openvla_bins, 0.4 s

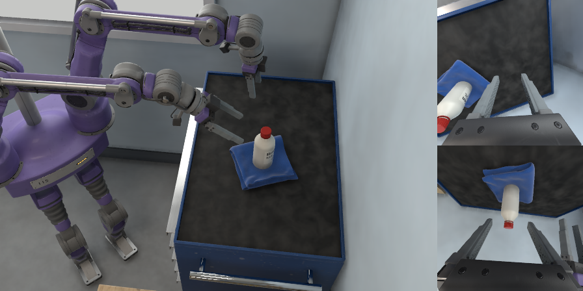R 55 -50 1247, 77 40 50, 2 -79 61, 80. L 113 -180 1380, 14 49 86, 32 -84 43, 50. Camera 1134, 0 -61 -79

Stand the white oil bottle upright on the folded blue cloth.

done
